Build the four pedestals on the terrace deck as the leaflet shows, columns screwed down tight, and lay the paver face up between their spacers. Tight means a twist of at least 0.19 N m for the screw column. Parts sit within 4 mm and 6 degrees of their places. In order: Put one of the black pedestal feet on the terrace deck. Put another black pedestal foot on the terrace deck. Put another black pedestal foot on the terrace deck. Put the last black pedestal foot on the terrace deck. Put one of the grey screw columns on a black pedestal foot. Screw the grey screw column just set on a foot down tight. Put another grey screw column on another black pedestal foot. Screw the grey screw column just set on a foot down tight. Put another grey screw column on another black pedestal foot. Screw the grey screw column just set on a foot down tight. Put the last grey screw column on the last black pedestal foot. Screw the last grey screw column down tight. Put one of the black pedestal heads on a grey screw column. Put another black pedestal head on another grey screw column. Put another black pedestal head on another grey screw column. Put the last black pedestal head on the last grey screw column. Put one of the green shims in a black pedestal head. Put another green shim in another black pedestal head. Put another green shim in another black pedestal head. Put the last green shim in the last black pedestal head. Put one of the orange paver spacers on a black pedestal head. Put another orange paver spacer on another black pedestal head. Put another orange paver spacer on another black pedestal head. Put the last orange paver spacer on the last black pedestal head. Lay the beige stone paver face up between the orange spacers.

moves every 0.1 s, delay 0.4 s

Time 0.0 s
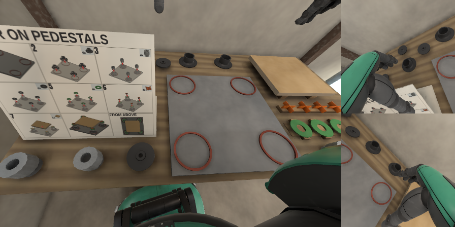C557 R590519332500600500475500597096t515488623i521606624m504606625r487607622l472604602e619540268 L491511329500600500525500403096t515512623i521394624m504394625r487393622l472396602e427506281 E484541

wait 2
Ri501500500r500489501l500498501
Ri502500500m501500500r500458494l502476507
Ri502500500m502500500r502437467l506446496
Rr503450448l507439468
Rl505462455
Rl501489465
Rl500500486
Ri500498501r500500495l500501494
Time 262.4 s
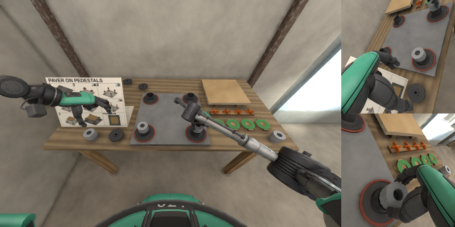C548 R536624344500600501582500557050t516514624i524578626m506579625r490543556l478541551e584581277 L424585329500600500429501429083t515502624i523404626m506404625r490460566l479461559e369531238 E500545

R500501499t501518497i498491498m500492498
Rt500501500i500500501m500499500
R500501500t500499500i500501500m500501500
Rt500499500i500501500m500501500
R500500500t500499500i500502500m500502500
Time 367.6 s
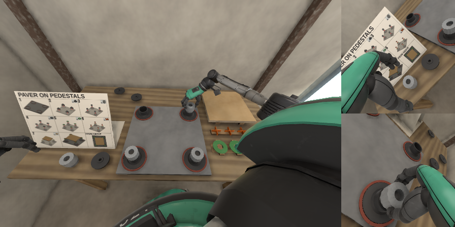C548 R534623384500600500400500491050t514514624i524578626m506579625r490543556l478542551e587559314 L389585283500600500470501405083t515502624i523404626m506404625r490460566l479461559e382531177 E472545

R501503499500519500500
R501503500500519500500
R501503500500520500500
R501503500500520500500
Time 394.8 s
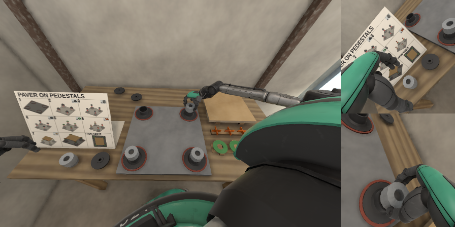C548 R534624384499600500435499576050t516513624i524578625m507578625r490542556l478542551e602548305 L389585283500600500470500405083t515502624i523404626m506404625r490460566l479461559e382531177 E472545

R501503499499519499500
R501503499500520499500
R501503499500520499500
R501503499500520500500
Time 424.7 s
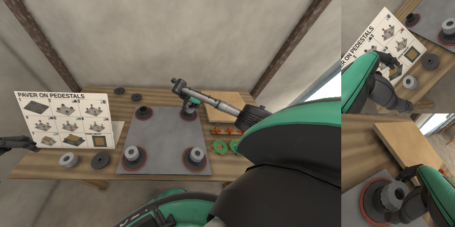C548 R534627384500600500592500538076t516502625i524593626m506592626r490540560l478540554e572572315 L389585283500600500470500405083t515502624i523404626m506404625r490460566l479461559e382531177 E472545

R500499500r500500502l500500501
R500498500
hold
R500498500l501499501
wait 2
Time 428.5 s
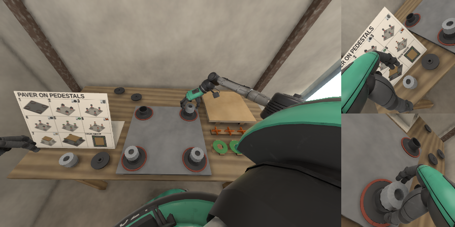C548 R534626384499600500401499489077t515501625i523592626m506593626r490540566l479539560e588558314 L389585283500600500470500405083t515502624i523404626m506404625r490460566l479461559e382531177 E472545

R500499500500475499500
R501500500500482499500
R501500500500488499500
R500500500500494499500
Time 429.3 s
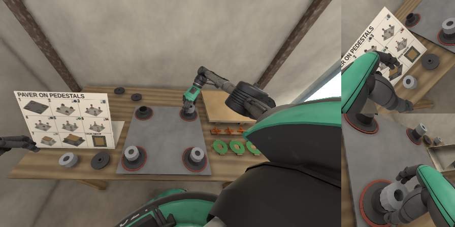C548 R534626383499600500432499426077t515501625i523592626m506593626r490540566l479539560e562558326 L389585283500600500470500405083t515502624i523404626m506404625r490460566l479461559e382531177 E472545

hold
Rt500504500i500496500m500495500
Rt500504500i500496500m500495500
Ri500496500m500495500
Rt500504500i500496500m500495500
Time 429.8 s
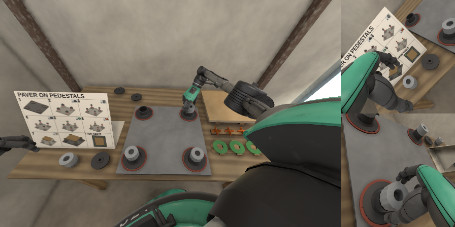C548 R534626384500600500433500426072t515503625i523590626m506590626r490540566l479539560e561557327 L389585283500600500470500405083t515502624i523404626m506404625r490460566l479461559e382531177 E472545

Rt500504500i500496500m500495500
Rt500504500i500496500m500495500
Rt500504500i500495500m500495500
Rt500504500i500495500m500494500
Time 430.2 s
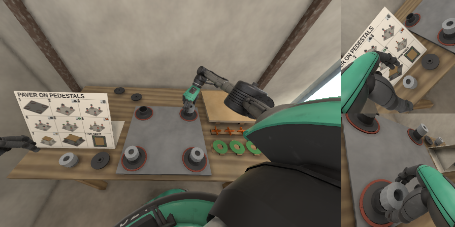C548 R534626384500600500432500426062t515507625i523585626m506584626r490540566l479539560e561557327 L389585283500600500470500405083t515502624i523404626m506404625r490460566l479461559e382531177 E472545

Rt500499500i500495500m500500499
Rt500506500i500498500m500497499
Rt501520498i500493499m500491498r500500498l500501498
Rt502532494i499487498m500485496r500500497l500500497
Rt503534492i499485497m500484495
Rt503535492i498483497m500482495r500500497l501500497
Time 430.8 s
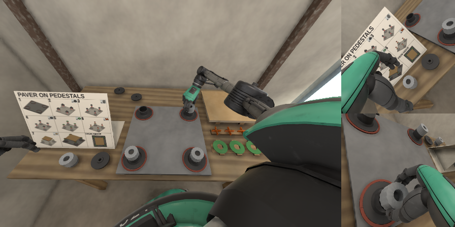C548 R534626384500600500432500426054t515510625i523579626m506579625r490540566l479539560e561557327 L389585283500600500470500405083t515502624i523404626m506404625r490460566l479461559e382531177 E472545

Rr500500497
Rl501501498
Rr500500497l500500498
R501500500500501500500
R501501500500504500500t503535491r500501497l500500498
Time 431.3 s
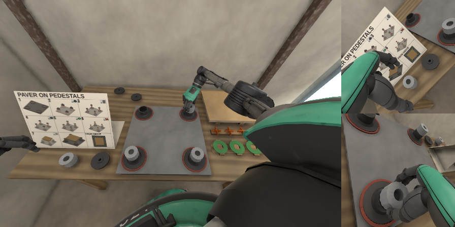C548 R534626384500600500432500426050t515513625i524578625m506578625r490540563l479539557e561557326 L389585283500600500470500405083t515502624i523404626m506404625r490460566l479461559e382531177 E472545

R501502500500508500500
R500502500500512500500e517501495
R500503500500515500500r499501498l500501499
R500503499500517500500
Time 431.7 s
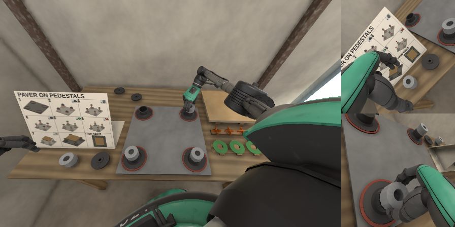C548 R534626384500600500432500427050t515513625i524578625m506578625r490540559l479539554e561557326 L389585283500600500470500405083t515502624i523404626m506404625r490460566l479461559e382531177 E472545

R500503499500519500500
R501503500500520500500t504534492r500502499l500501499
R501503500500519500500
R501503500500519500500
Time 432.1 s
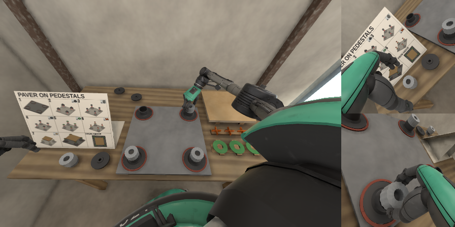C548 R534626384500600500419500441050t515513624i524578625m506578625r490542557l479540552e568558325 L389585283500600501470501405083t515502624i523404626m506404625r490460566l479461559e382531177 E472545

R501503500500520500500
R501503499500520500500
R501503499500519500500
R501503499500519500500
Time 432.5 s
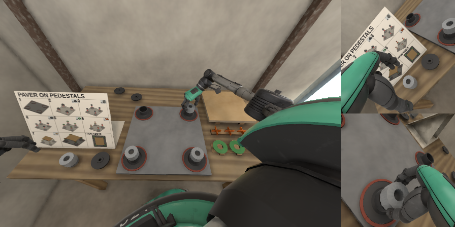C548 R534626384500600500406500465050t515513624i524578625m506577625r490543556l478541551e578559320 L389585283500600500470501405083t515502624i523404626m506404625r490460566l479461559e382531177 E472545

R501503499500520500500
R501503499500520500500
R501503499500519500500
R501503499500519500500t505535491
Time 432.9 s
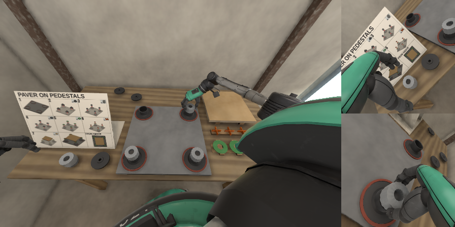C548 R534626384500600500400500493050t514513624i524578625m506577625r490543556l478541551e586559315 L389585283500600500470501405083t515502624i523404626m506404625r490460566l479461559e382531177 E472545

R501503499500519500500e513488493
R501503499500520500500
R501503499499520500500
R501503499499519500500
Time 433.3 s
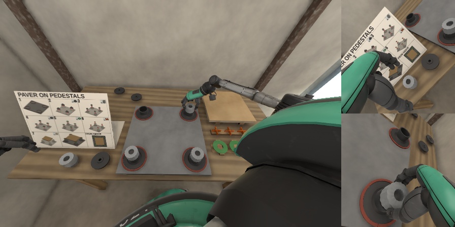C548 R534626384500600500402499521050t514513624i524578625m506578625r490543556l478541551e593556310 L389585283500600500470501405083t515502624i523404626m506404625r490460566l479461559e382531177 E472545

R501503499500519499500
R501503498500519499500
R500503498500519500500
R500503499500520500500
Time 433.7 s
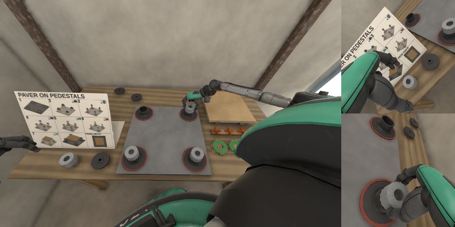C548 R534626384499600500412499548050t515513624i524578625m506578625r490543556l478541551e598552308 L389586283500600500470500405083t515502624i523404626m506404625r490460566l479461559e382531177 E472545

R500503499499520500500
R500503499499519500500
R500503499500519499500
R501503498500520499500
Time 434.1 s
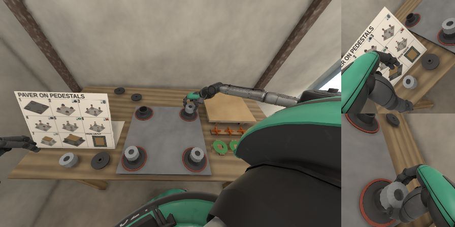C548 R534626384499600501429499570050t515513624i524578625m506578625r490543556l478541551e601549306 L389586283500600500470500405083t515502624i523404626m506404625r490460566l479461559e382531177 E472545

R501503499499520500500
R500503499499519500500t504534492i498482496
R500503499500519499500
R500503498500520499500
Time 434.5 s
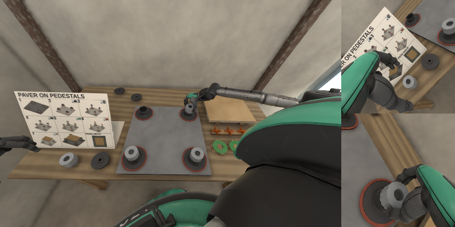C548 R534627384500600501452499588050t515513624i524578625m506578625r490543556l478541551e601548306 L389586283500600500470500405083t515502624i523404626m506404625r490460566l479461559e382531177 E472545

R500503498499520500500
R500503498499519500500
R500503498500519500500
R500503498500520500500
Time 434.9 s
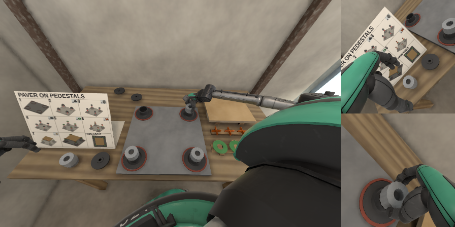C548 R534627384500600501478499598050t516513624i524578625m506578625r490543556l478541551e600551306 L389585283500600500470500405083t515502624i523404626m506404625r490460566l479461559e382531177 E472545

R500502498499520499500
R499502499499519499500
R499503499499519500500e487511506
R499502498500520500500
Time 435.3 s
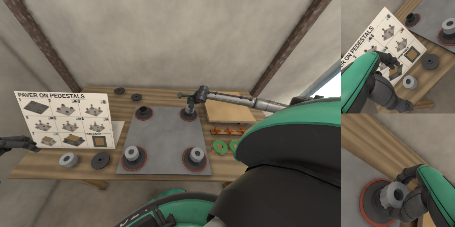C548 R535627384499600501506499600050t516513624i524578625m506578625r490543556l478541551e598555306 L389586283500600500470500405083t515502624i523404626m506404625r490460566l479461559e382531177 E472545

R499502498500520500500
R499503499499519500500
R499503499499519500500
R499502499499519499500
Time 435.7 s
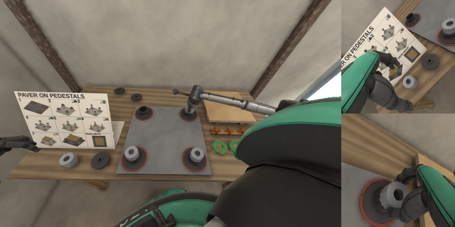C548 R534627384500600501534500594049t516513624i524578625m506578625r490543556l478541551e593560308 L389585283500600500470500405083t515502624i523404626m506404625r490460566l479461559e382531177 E472545

R499503499499520499500
R499503499499520500500
R499502499500519500500
R499503499500519500500
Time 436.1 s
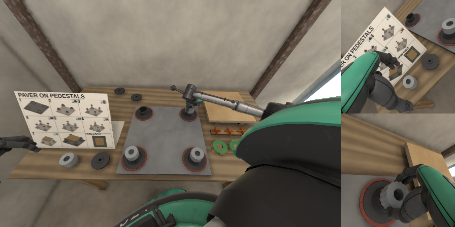C548 R534627384500600501559500581050t516513624i524578625m506578625r490543556l478541551e587564311 L389586283500600500470500405083t515502624i523404626m506404625r490460566l479461559e382531177 E472545

R499503500499518500500
R499503500499517500500t502534492e484504506
R499503499500514500500
R499503499500510500500
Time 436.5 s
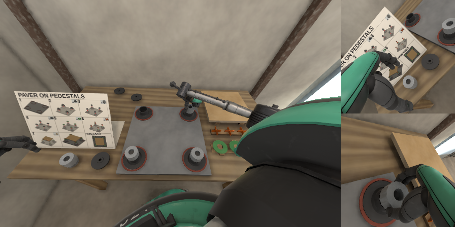C548 R534627384500600501579499561050t516513624i524578625m506578625r490543556l478541551e580569313 L389586283500600500470500405083t515502624i523404626m506404625r490460566l479461559e382531177 E472545

R499503499499506500500
hold
hold
Rt504526495i497487498m500486497
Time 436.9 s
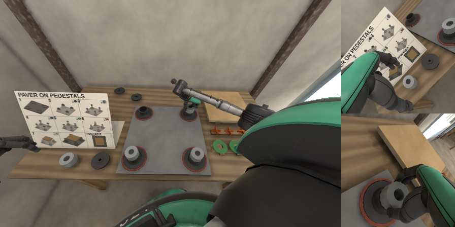C548 R534627384500600501591500542049t514513624i525578625m507578625r490543556l478541551e574571315 L389585283500600500470500405083t515502624i523404626m506404625r490460566l479461559e382531177 E472545

Rt501509499i499495499m500495499
R500502499t500499500i500501500m500501500
Rt500499500i500501500m500501500
Rt500498500i500501500m500501500
Rt500498500i500502500m500502500
Rt500494500i500505500m500505500r500499501l500499501
Rt501491500i499512500m500510500r500499502l501498503
Rt501491500i499511500m500511500r500498506l500498505
